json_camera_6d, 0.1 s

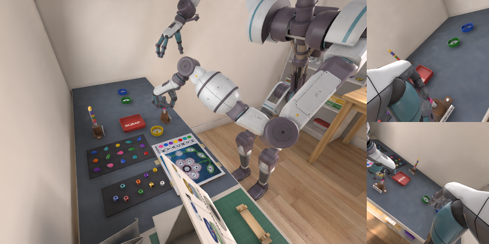R -71 -411 1053, -3 81 59, -83 31 -46, 119, tips 21 -13 152, 30 130 154, 6 130 155. L -98 -68 903, -3 81 59, 100 -2 7, 0, tips 24 -44 133, 27 -71 136, 9 -56 79. Base. Camera 557, 3 -80 -59
{"right": {"position": [-0.071, -0.411, 1.053], "rotation": [0.554, 0.505, -0.661, -0.832, 0.311, -0.460], "gripper": 0.119, "thumb": [0.021, -0.013, 0.152], "index": [0.030, 0.130, 0.154], "middle": [0.006, 0.130, 0.155]}, "left": {"position": [-0.098, -0.068, 0.903], "rotation": [-0.067, -0.592, 0.803, 0.997, -0.017, 0.070], "gripper": 0.000, "thumb": [0.024, -0.044, 0.133], "index": [0.027, -0.071, 0.136], "middle": [0.009, -0.056, 0.079]}, "base": [0.000, 0.000, 0.000]}

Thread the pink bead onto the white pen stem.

{"right": {"position": [-0.071, -0.411, 1.053], "rotation": [0.554, 0.505, -0.662, -0.832, 0.311, -0.460], "gripper": 0.119, "thumb": [0.021, -0.013, 0.152], "index": [0.030, 0.130, 0.154], "middle": [0.006, 0.130, 0.155]}, "left": {"position": [-0.098, -0.071, 0.901], "rotation": [-0.067, -0.592, 0.803, 0.997, -0.017, 0.070], "gripper": 0.001, "thumb": [0.024, -0.043, 0.133], "index": [0.027, -0.072, 0.136], "middle": [0.009, -0.056, 0.078]}, "base": [0.000, 0.000, 0.000]}
